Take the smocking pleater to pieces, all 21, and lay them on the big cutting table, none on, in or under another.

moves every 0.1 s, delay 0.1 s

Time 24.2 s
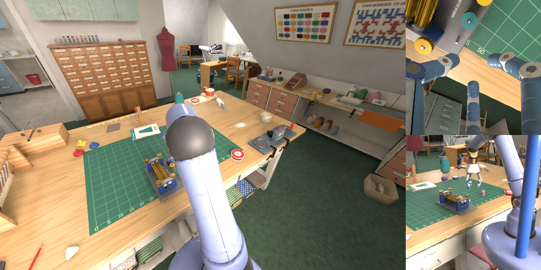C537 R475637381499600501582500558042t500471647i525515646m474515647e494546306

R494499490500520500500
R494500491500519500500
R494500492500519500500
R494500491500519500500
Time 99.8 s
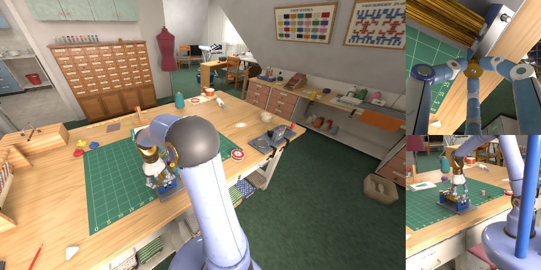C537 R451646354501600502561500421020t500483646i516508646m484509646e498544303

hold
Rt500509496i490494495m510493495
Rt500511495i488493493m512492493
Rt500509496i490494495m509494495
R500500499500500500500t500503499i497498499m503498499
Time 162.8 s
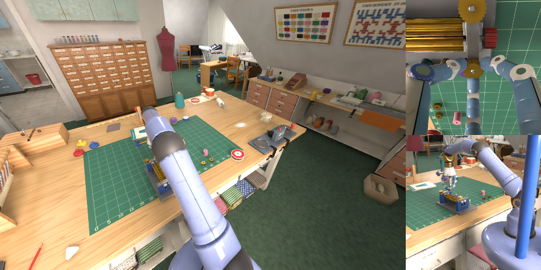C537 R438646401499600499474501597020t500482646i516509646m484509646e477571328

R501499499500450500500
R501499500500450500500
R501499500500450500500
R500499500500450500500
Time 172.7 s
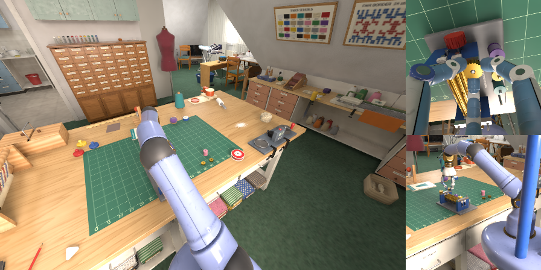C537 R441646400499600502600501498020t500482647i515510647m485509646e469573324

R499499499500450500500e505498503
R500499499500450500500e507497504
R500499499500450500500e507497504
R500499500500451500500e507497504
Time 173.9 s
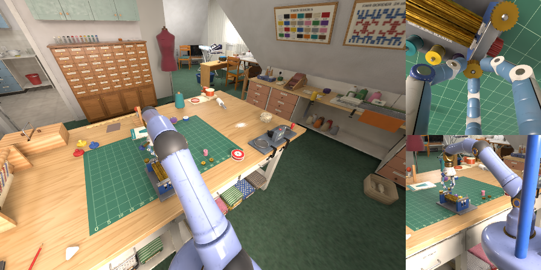C537 R438646400499600499433500574020t500482647i515510647m485510646e479571329

R501499500500451500500
R501499500500450500500
R501499500500450500500
R501499500500450500500
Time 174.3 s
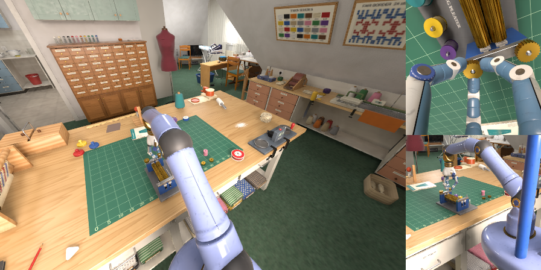C537 R438646399500600498400500510020t500482647i515510647m485510646e482571331

R501499500500450500500
R501499500500450500500
R500499500500450500500
R500499500500450500500
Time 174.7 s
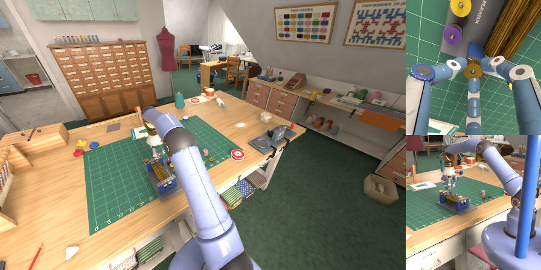C537 R439646398501600499420500440020t500482647i515509647m485510646e485571333

R500499500500450500500
R500499500500450500500
R501499500500450501500
R501499500500450501500
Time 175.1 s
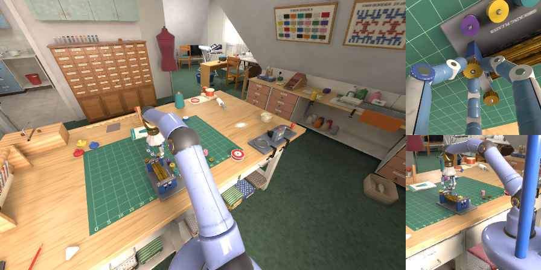C537 R440646398502600500482500402020t500482647i515509647m485509646e488572335

R500499500501453500500
R500499500501458500500
R500499500500466500500
R500499500499475500500
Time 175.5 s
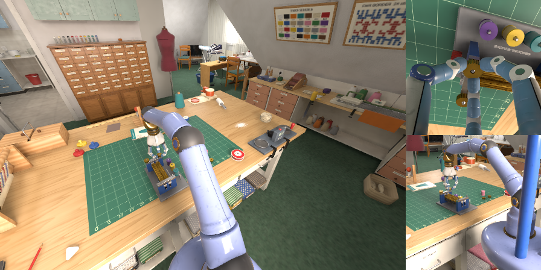C537 R441646399501600501543501410020t500482647i515509647m485509646e490572336

R500499500500484500500i486486490m513489491
Rt500512494i488488492m511490493
Rt500510496i490489494m508492495
R500499500500500500500i490490494
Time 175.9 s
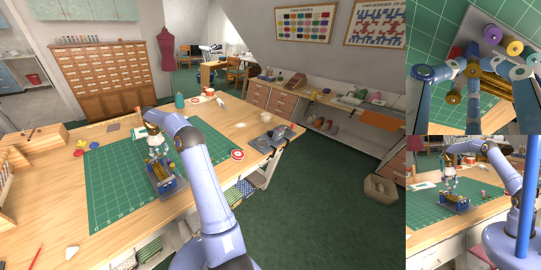C537 R441645399501600501555501417020t500481647i516509647m484509646e490572337

Rt500512494i489489493m510491494
Rt500506497i494494496m505495497
R499500501t500501500i499500500m501500500
Rt500499500i501500500m499501500
Rt500498500i501500500m499501500
Rt500497500i502500500m498500500
Rt500497500m498500500
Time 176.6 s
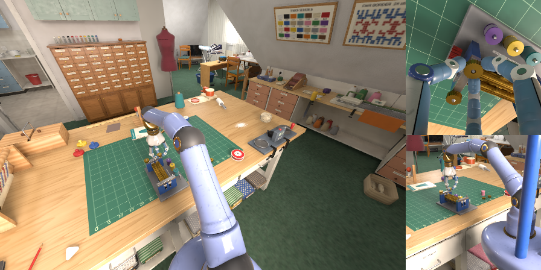C537 R441645399501600501555501417025t500479647i518511647m483511646e490573337

Rt500494500i506503499m494502500
Rt500496500i506503499
Ri504502499m496502500
Rm499501500
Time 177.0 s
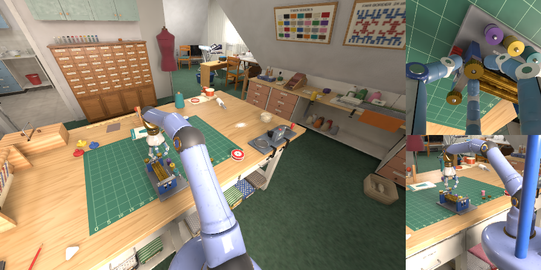C537 R441646399501600501555501417036t500474647i523513647m478513646e490573337

hold
hold
R500500500500504500500
R500500500500511500500
R500499499500521500500
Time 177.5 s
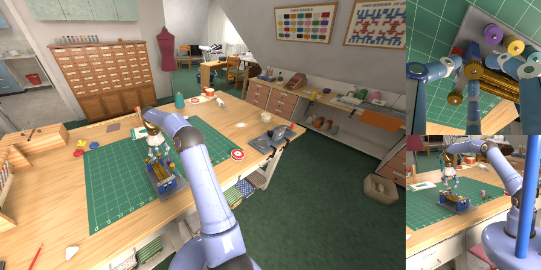C537 R441646399501600501552501414036t500474647i523513646m478513646e490573337

R500499499500530500500
R501500500500538500500
R500500500500544500500
R500500500500548500500
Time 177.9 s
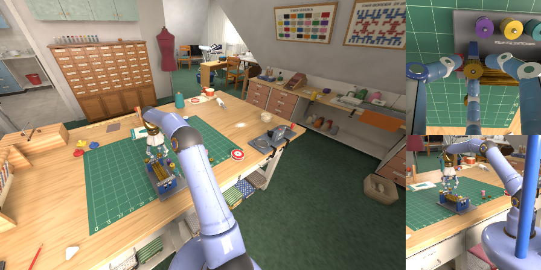C537 R440646398502600501497501400036t500474647i523513646m478513646e488572335

R500499500500550500500
R500499500500550500500
R500499500500550500500
R500500500500550500500
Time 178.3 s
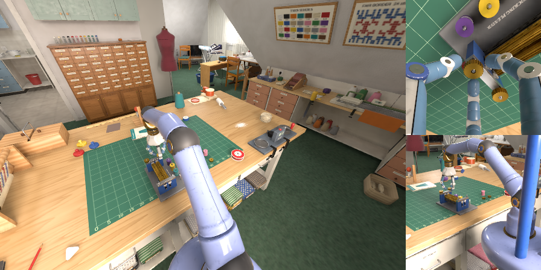C537 R439645398501600499430501429036t500474647i523513646m478513646e485571333

R500500500500550500500
R500500500500550500500
R501500500500549500500
R501500500500550500500
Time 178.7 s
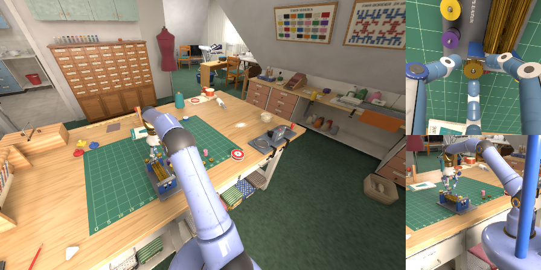C537 R438645399501600499400501495036t500474647i523513646m478513646e483571331

R500500499500550500500
R500500500500549500500
R500500500500550500500
R500500500500550500500
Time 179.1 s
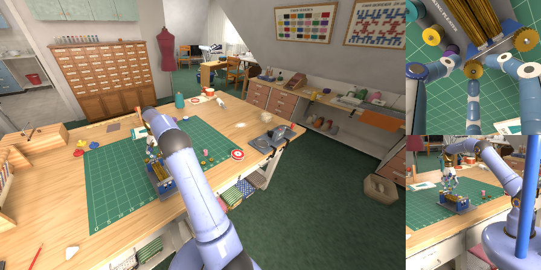C537 R438646400500600499423501564036t500474647i523513646m478513646e480571330

R500499500500550500500
R500499500500550500500e490501494
R500499500500550500500
R500500499500550500500
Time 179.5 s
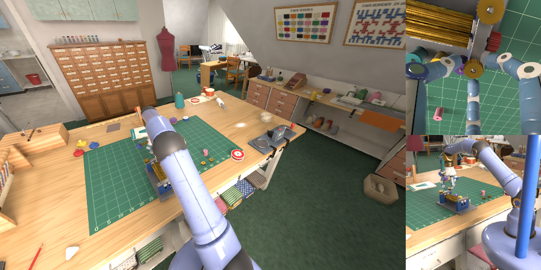C537 R439646401499600499486501599036t500474647i523513646m478513646e476571328

R500500500500550500500
R500500500500549500500
R500500500500550500500
R501500500501550500500
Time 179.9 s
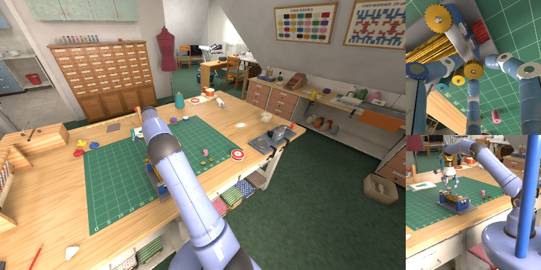C537 R439646401499600500549501587036t500474647i523513646m478513646e474572327

R501500500501549500500
R500500500500549500500
R500500500500550500500
R500499500500550500500
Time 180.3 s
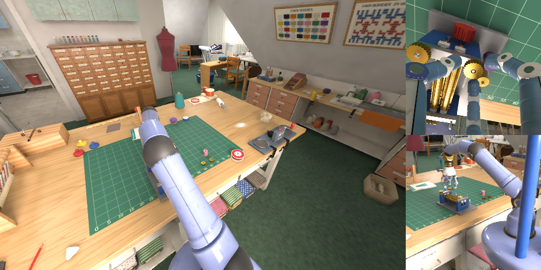C537 R441646400499600501597501522036t500474647i523513646m478513646e470573325

R500499500500550500500
R500500500500550500500
R500500500500550500500
R500499499500547500500
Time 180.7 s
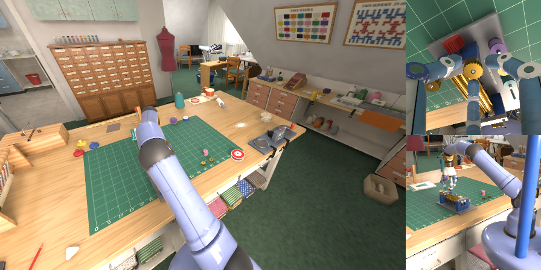C537 R441646400500600501586501450036t500474647i523513646m478513646e467575323

R500500500500541500500
R500500500500534500500
R500500500500525499500
R500500500500516500500
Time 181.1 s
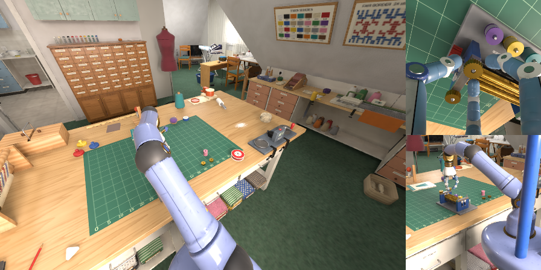C537 R441646399501600501551500414036t500474647i523513646m478513646e466576323

R501500501500507500500
hold
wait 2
Rt500506499i496498500m504497500
hold
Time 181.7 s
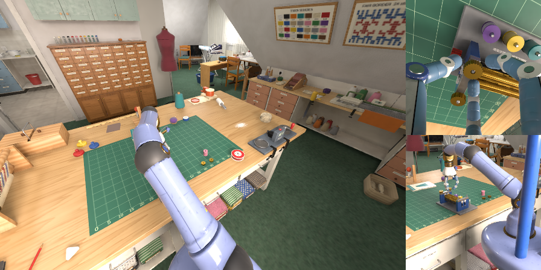C537 R441646399501600501545500411036t500474647i523513646m478513646e465576323

Rt500506499i496498500
Rt500505500i496498500m504498500
Rt500504500i496498500m504498500
Rt500499500i496498500m504498500
